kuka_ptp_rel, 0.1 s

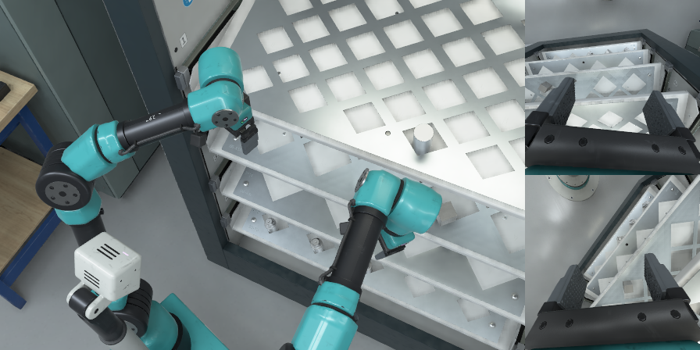R joints -21 10 86 1 89 44, 491 -203 1302, -7 33 -94, 38 88 27, 80. L joints -41 9 77 -16 107 38, 423 148 1419, 0 0 -100, 0 100 0, 94. Camera -3 -493 2435, 33 43 -84, 70 -70 -9

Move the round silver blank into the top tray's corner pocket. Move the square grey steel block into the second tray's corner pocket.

R: PTP_REL {A1 2.46, A2 0.60, A3 0.34, A4 2.43, A5 -1.49, A6 0.38}
L: GRIP(80.0)
